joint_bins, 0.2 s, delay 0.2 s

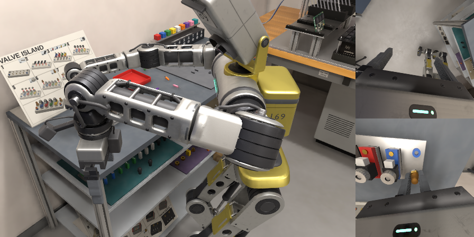R joints 83 16 -86 39 -96 86 -132, 613 -190 51, 1 0 -100, 42 91 0, 21. L joints -14 125 28 94 124 -97 19, 385 383 317, 0 0 -100, 0 -100 0, 110. Torso joints 381. Base. Camera 232 852 805, 0 -81 -59, -100 0 1

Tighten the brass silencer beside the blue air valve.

128 128 129 128 127 128 170 34 128 128 128 128 128 128 128 255 128 128 128 128
